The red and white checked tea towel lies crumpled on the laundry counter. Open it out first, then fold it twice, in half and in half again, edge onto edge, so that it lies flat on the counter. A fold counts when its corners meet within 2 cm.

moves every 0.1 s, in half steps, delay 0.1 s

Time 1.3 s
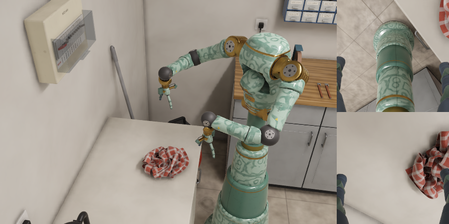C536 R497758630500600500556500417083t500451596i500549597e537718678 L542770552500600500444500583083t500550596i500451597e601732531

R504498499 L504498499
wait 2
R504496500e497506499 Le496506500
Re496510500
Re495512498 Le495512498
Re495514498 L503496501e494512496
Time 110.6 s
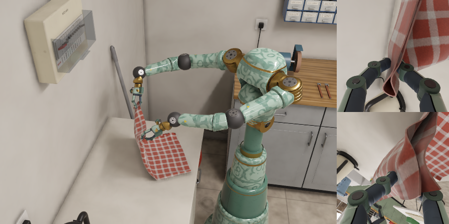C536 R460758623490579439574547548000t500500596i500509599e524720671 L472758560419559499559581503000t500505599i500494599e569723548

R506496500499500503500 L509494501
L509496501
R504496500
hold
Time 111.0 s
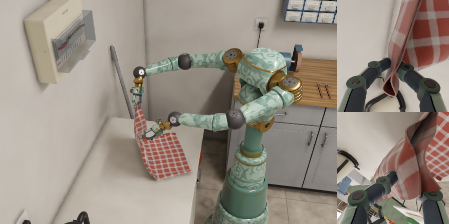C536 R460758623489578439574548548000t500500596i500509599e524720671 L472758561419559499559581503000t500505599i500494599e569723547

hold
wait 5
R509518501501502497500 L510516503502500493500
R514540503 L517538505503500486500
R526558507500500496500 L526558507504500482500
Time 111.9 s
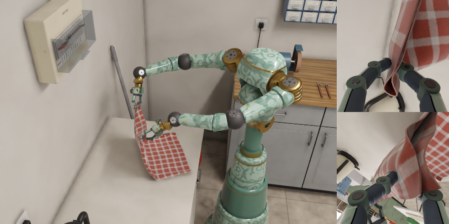C536 R460759623490579439574547548000t500500596i500509599e524720671 L473759561421561499561579503000t500505599i500494599e569723548

R538570511501500497500 L538568511504500477500
R554574514500502500500e522512530 L552572515504500477500e512522498
R563572515501502502500 L564572517506500481500
R568570518500502504500 L569570515504500482500
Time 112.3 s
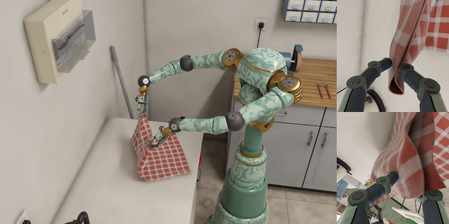C536 R465772625491579440575545548000t500500596i500509599e528724676 L478772563430571501571570505000t500505599i500494599e570728549

R570568517500502504500 L571568514503500484500
R569564515500502504500 L569564515502500489500
R568558516498502507500 L568558516502500493500
R568554516498500507500 L568554516
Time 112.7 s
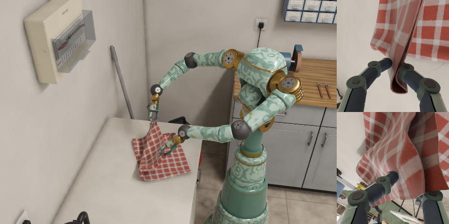C536 R479788628488579440575547546000t500500596i500509599e534724683 L492788566439579503579560507000t500505599i500494599e577736544

R569552515498500507500 L569552515501500497500
R569552515499500509500 L569552515
R565550514499502509500 L565550514
R554540512498502507500 L554540512e528522494
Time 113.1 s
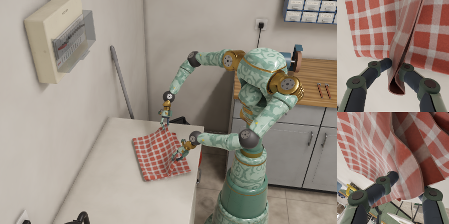C536 R494800631483577439572552545000t500500596i500509599e539725688 L506800570442581504581558507000t500505599i500494599e585744540

R540528509500500504500 L540528509
R523514504 L523514504
hold
hold
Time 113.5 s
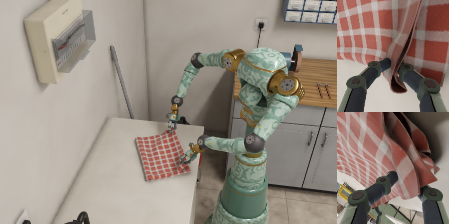C536 R504808634480576438570555545000t500500596i500509599e543728690 L516808572442581504581558507000t500505599i500494599e590748539

hold
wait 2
L501500497
L499500498
hold
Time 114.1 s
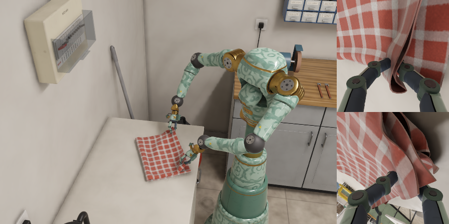C536 R504808634480576438570555545000t500500596i500509599e543728690 L516808572442581504581558507000t500505599i500494599e590748539

hold
hold
R488482496499500498500 L488482496
R469462492500498494500 L471462491
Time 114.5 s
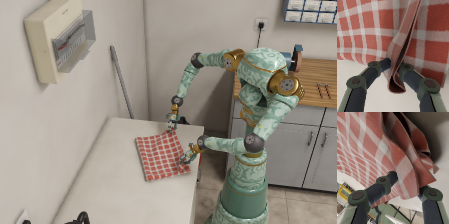C536 R504808634480576438571555545000t500500596i500509599e543728690 L516808572442581504581558507000t500505599i500494599e590748539

R451442488503496490500 L453442488
R439428486504496488500 L439428484499500503500
R434418484503498486500 L436418483
R437412485503498486500 L439412484500500504500
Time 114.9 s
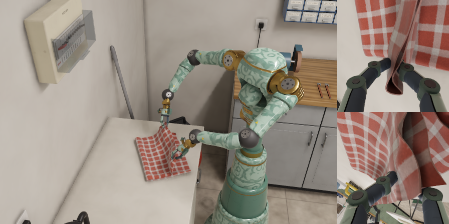C536 R492795631487578439573549547000t500500596i500509599e538723688 L504795569441581503581559507000t500505599i500494599e584742539

R441406485503498490500 L444406487499500509500
R448400485500498496500 L450402486498500511500e470448500
R457396486500500496500 L458398485497500514500e475448496
R466394489500500496500 L468394488497500514500e480450492
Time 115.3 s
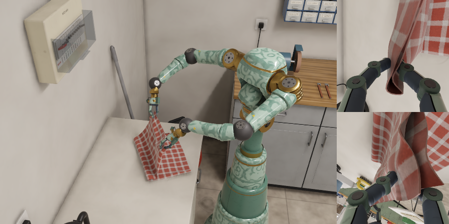C536 R480777628493580440576543549000t500500596i500509599e534719685 L492778566437578503578563506000t500505599i500494599e577732539

R489390493502500493500 L490390495500500504500e486448486
R516388498503500490500 L515388499503500490500e492440479
R543392506502500489500 L542392504504500482500
R561398509502500489500 L561396509504500477500
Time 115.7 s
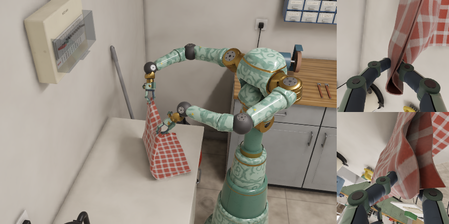C536 R477754627497581441578538549000t500500596i500509599e532713685 L489754565435576502576564506000t500505599i500494599e574720535

R570402510502500489500 L570402510504500477500
R572404512503500490500 L572404512505500479500
R575408513501498491500 L575408513505500483500
R578410514502498493500 L576410515503500486500
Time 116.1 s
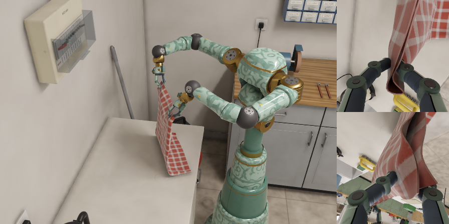C536 R492730630504582443581530550000t500500596i500509599e539702693 L505730568450586506587549508000t500505599i500494599e576708529

R576412517502500493500e522480513 L575412517501500487500e510446488
R573416520502500493500e540474522 L573414520502500489500
R567420526500500494500 L568420524503500490500
R564428528500500494500 L562430528502500493500
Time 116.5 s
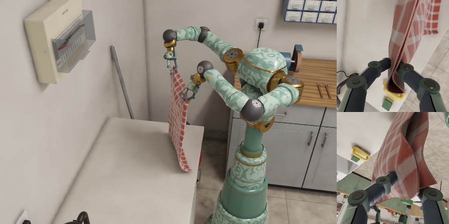C536 R508712634509582444583525550000t500500596i500509599e549695698 L520712572458591507591541509000t500505599i500494599e579697526

R549442524500500496500 L548446527500500496500
R535460519 L533460520501500497500
R519480510 L519478510
hold
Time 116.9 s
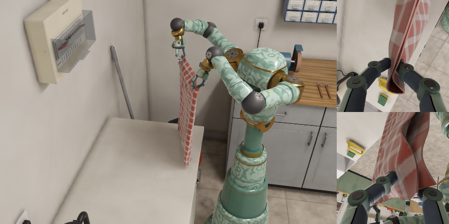C536 R517701639511582444583523550000t500500596i500509599e556690701 L529701577461592508592538509000t500505599i500494599e579690527

L504498499
hold
hold
hold
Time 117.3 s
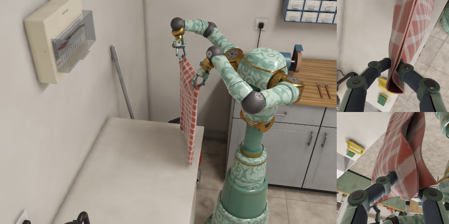C536 R517701639511582444583523550000t500500596i500509599e557690702 L529701577461592508592538509000t500505599i500494599e579689527

hold
hold
hold
hold
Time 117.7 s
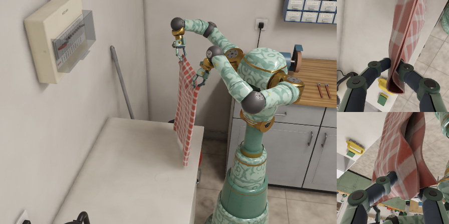C536 R517701639511582444583523550000t500500596i500509599e557690702 L529701577461592508592538509000t500505599i500494599e579689527

hold
hold
hold
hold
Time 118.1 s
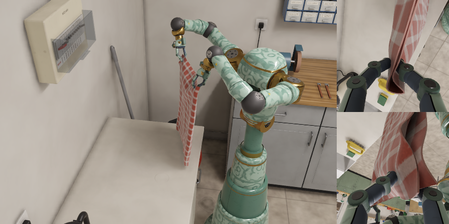C536 R517701639511582444583523550000t500500596i500509599e557690702 L529701577461592508592538509000t500505599i500494599e579689527

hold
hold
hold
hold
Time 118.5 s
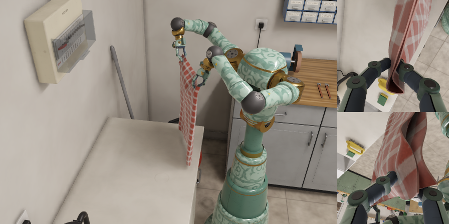C536 R517701639511582444583523550000t500500596i500509599e557690702 L529701577461592508592538509000t500505599i500494599e579689527

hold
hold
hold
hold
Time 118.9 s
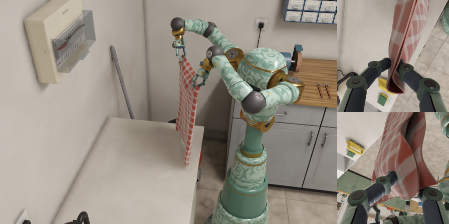C536 R517701639511582444583523550000t500500596i500509599e557690702 L529701577461592508592538509000t500505599i500494599e579689527

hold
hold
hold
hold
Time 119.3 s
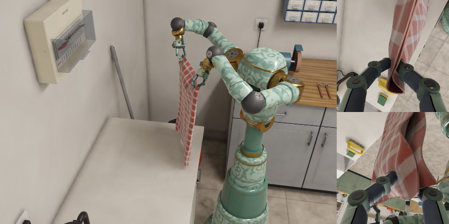C536 R517701639511582444583523550000t500500596i500509599e557690702 L529701577461592508592538509000t500505599i500494599e579689527

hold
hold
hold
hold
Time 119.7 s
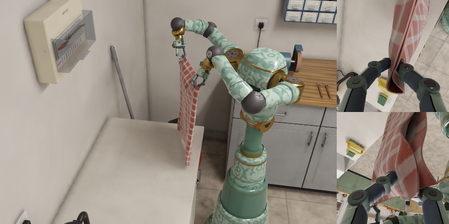C536 R517701639511582444583523550000t500500596i500509599e557690702 L529701577461592508592538509000t500505599i500494599e579689527

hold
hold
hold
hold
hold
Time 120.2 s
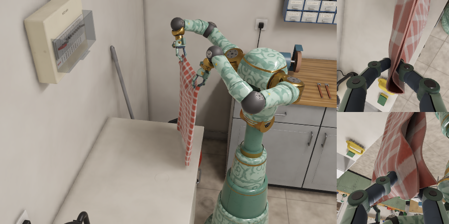C536 R517701639511582444583523550000t500500596i500509599e557690702 L529701577461592508592538509000t500505599i500494599e579689527

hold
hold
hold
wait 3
R537500508501512497500 L510500503500512500500
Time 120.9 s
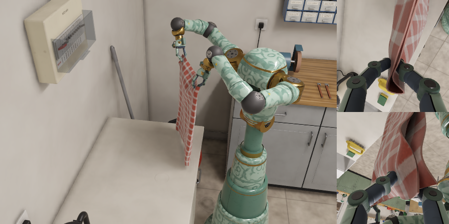C536 R517701639511582444583523550000t500500596i500509599e557690702 L529701577461592508592538509000t500505599i500494599e579689527

R572502516500524496500 L515502507499524498500
R592506519500530489500 L526506512500530496500
R594510519501532485500 L526512514500532494500
R577516512500528483500 L515516512501528491500
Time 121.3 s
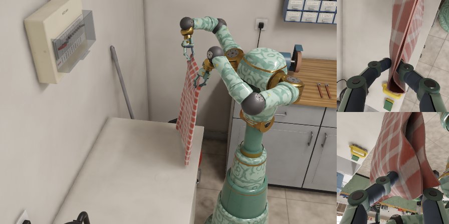C536 R529702642506582443591519537000t500500596i500509599e573686705 L532702579464592513593536496000t500505599i500494599e579691527

R549520505501520485500 L501520508501520491500
R497524497500510489500 L474524499499510492500
R450528491500500494500 L447528490499502492500
R417536482 L425536481499496498500
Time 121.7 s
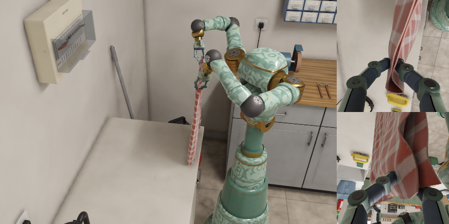C536 R538707643506582443597509523000t500500596i500509599e584685705 L531707580473594518593531481000t500505599i500494599e578694528

R402546476 L412546475500496506500
R401560475501502502500 L411560473501496515500
R407572474500502506500 L416574474502496523500
R412582475501502508500 L420582474501498532500
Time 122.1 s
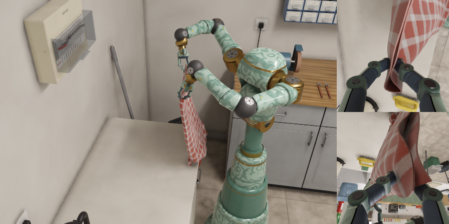C536 R517717639507581442597508523000t500500596i500509599e564686703 L512717576470594518593533484000t500505599i500494599e573699533

R412586475502502510500 L422586473500496536500e496550508
R408580476501498515500 L425580474501492538500
R404568476500494517500t500522483i500463470 L427568476501490538500
R401548475501492521500t500522484i500464472 L432550476500488536500t500475484
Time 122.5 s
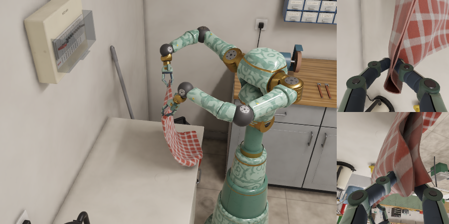C536 R497735634501582443596515524000t500500596i500509599e546696697 L494735570447583517582555488000t500505599i500494599e573711534

R399530473502490523500t500519487i500467476 L435534475500486534500
R399520475500488523500 L439522478499482532500i500532476
R402514476500486523500e439546422 L444516480499480532500
R410512480500486523500 L454514485498480529500
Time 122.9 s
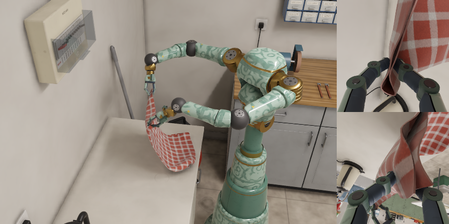C536 R474744628493582443590530531000t500500596i500509599e532710685 L478744565426567510567574495000t500504599i500494599e570718541

R423516482498486524500 L466516489496480525500
R446528488497490520500 L479526495497486516500
R470538494499492515500 L493538498498492507500
R493546498499494509500 L506546500499494503500
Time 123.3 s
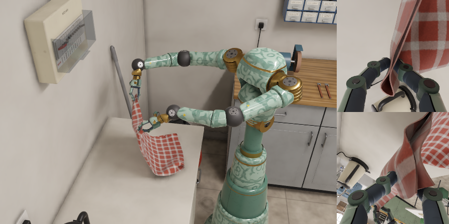C536 R456749624486579441581544539000t500500596i500509599e523716671 L468749562415553498553585502000t500504598i500493599e568721550

R506546500500494504500 L515546501500496500500
R509528501 L513528501501498497500
L511510500
hold
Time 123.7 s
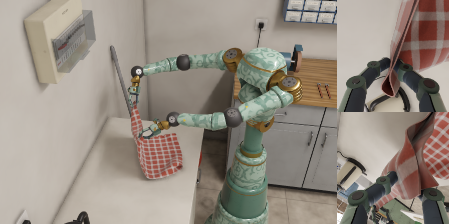C536 R455758624485579440577547543000t500500596i500509599e523720668 L469758562415553496553585503000t500504598i500493599e568725553

hold
L506496500
R506498500
hold
hold
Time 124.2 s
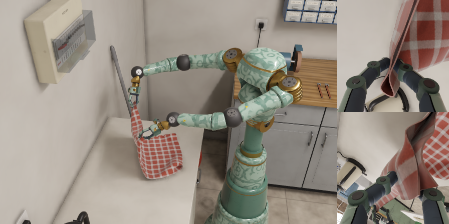C536 R455758624485579440577547543000t500500596i500509599e523720668 L469758562415553496553585503000t500504598i500493599e568725553

hold
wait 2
R520482503501500497500 L520482501502502493500
R539464507502500493500 L534464505503502486500
R560446512502502489500 L551444511504504477500
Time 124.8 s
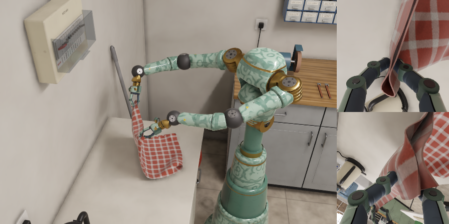C536 R457756625486579440578546543000t500500596i500509599e523719670 L471756563418556497556583504000t500504598i500493599e568725551

R576432515501502487500 L565430514505506468500e510456447
R585424518501502485500 L571422514508508465500
R588422519502502482500 L572422516508508465500
R588424519503500484500 L574422515505506468500
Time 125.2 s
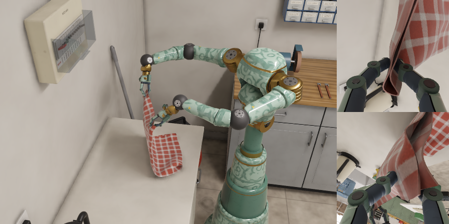C536 R473742628494581442583537542000t500500596i500509599e530711683 L484741566433574503574567504000t500504599i500494599e571717539

R588424519501500487500 L575424517503506473500
R590426518500502489500 L576426517504506477500
R592426519501502491500 L579428518504504482500
R592428519501502491500 L579428518502504482500
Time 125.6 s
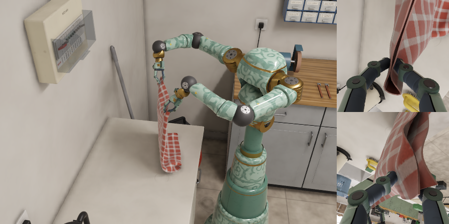C536 R492726633501582443587528541000t500500596i500509599e541701694 L500726570448585508586552502000t500504599i500494599e573709534

R590430520501502491500e553466527 L577430518502506482500
R587436521501502491500e554476525 L573436518503506484500
R584442520500504494500 L568442518502508489500
R582446519500506496500 L564446519501508491500
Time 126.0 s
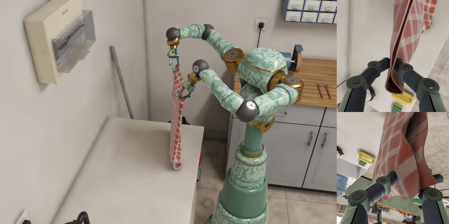C536 R511712637505582443589522540000t500500596i500509599e554692701 L516712574459591511591541499000t500504599i500494599e575701530

R580450520500506496500 L560450518500508494500e507468495
R566460516500506496500 L548462514500508496500e512464491
R547472511 L535472508e511466494
R523486504 L518486504501502497500e508476497
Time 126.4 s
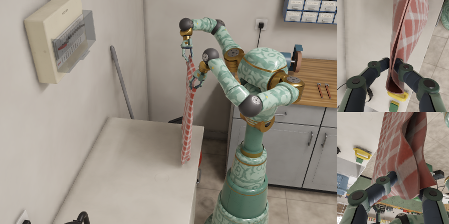C536 R526702641504582443591520535000t500500596i500509599e567688705 L527702577464592514593537494000t500504599i500494599e577694529

Le504488499
R502498499 L502498499
hold
hold
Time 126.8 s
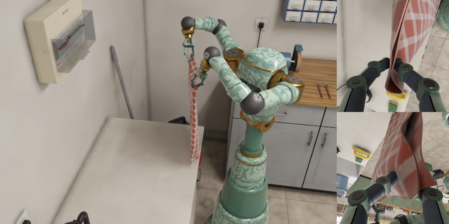C536 R527701641505582443591519536000t500500596i500509599e569688705 L528701578465593514593536493000t500504599i500494599e578691528

hold
hold
L506500500
hold
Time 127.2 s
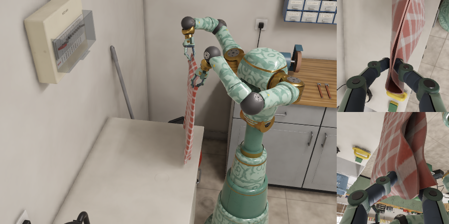C536 R527701641505582443591519536000t500500596i500509599e570688705 L528701578465593514593536493000t500504599i500494599e578691528

hold
L504498499
hold
hold
